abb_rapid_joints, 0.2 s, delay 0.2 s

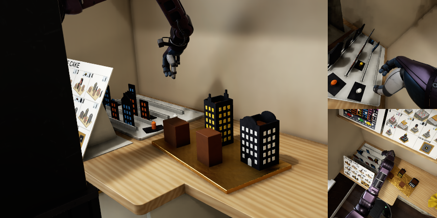R joints -1 109 -74 69 -142 -33 -100, 236 -669 187, 0 0 -100, 96 -29 -1, 33, tips 12 17 104, 19 62 105, 5 63 105, -8 34 55, -18 33 50. Torso joints 772. Base. Camera -786 161 486, 75 -58 -31, -63 -77 -8
MoveAbsJ [-0.6,109.3,-74.1,68.7,-142.1,-33.3,-100.1], vmax, fine, tool0;
g_MoveTo 33.3;
Set_thumb [12.3,16.6,104.5];
Set_index [19.4,62.4,105.2];
Set_middle [5.4,62.7,105.4];
Set_ring [-8.5,33.9,55.3];
Set_little [-18.0,32.7,49.7];
Set_torso [771.8];
Set_base [0.0,0.0,0.0];

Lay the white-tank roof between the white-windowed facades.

MoveAbsJ [-1.0,93.2,-71.6,55.3,-144.3,-31.3,-103.2], vmax, fine, tool0;
g_MoveTo 33.5;
Set_thumb [12.4,16.4,104.5];
Set_ring [-8.5,34.1,54.9];
Set_little [-17.8,32.6,49.7];
Set_base [0.1,0.1,0.0];
